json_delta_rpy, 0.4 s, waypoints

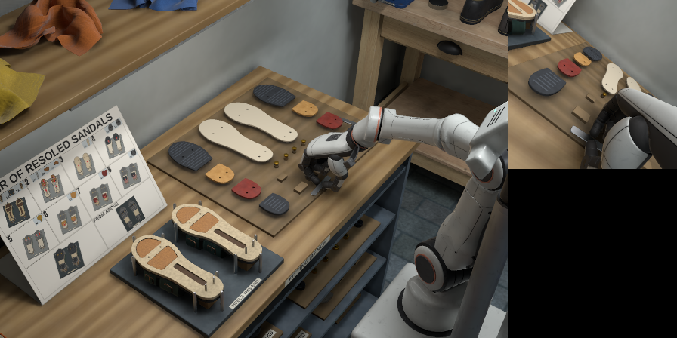R 472 -114 831, -1 0 -100, 100 2 -1, 0, tips 25 51 155, 26 80 157, 9 62 99, -14 57 88, -30 57 79. Base. Camera -232 1146 2130, 45 -61 -66, -79 -61 2

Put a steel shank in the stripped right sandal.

{"arm": {"position": {"x": 0.3, "y": -0.7, "z": 20.9}, "rotation": {"roll": 0.1, "pitch": 0.1, "yaw": -0.6}, "thumb": {"thumb_x": 1.0, "thumb_y": 8.1, "thumb_z": -3.2}, "index": {"index_x": 1.2, "index_y": -7.9, "index_z": -3.0}, "middle": {"middle_x": 0.0, "middle_y": 0.0, "middle_z": -5.6}, "ring": {"ring_x": 0.1, "ring_y": 0.9, "ring_z": -5.5}, "little": {"little_x": 0.0, "little_y": 1.2, "little_z": -4.3}}, "base": {"forward": -0.4, "left": -0.4, "turn_left": 0.0}}
